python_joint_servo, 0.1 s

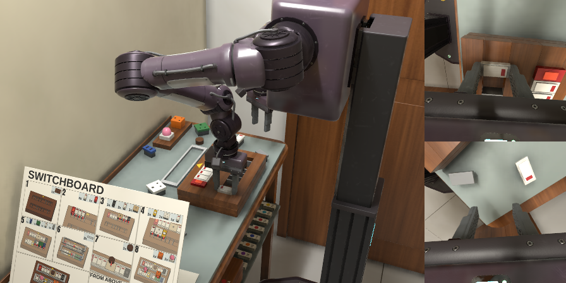R joints 77 75 -120 130 -57 -29 79, 255 -272 116, 0 0 -100, 86 -52 0, 53. L joints 81 15 -128 118 -56 -25 -81, 247 60 83, 0 0 -100, 100 2 0, 44. Torso joints 846. Base. Camera -170 1081 935, 35 -77 -53, -91 -40 -1
right.servo_j([1.350, 1.306, -2.095, 2.275, -1.001, -0.497, 1.380])
right.gripper.move(0.053)
left.servo_j([1.416, 0.264, -2.232, 2.057, -0.984, -0.445, -1.415])
left.gripper.move(0.044)
torso.move(0.846)
base.move(0.000, 0.000, 0.000)

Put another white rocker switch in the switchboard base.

right.servo_j([1.351, 1.306, -2.094, 2.275, -1.003, -0.495, 1.382])
left.servo_j([1.404, 0.262, -2.242, 2.041, -0.972, -0.452, -1.427])
left.gripper.move(0.034)
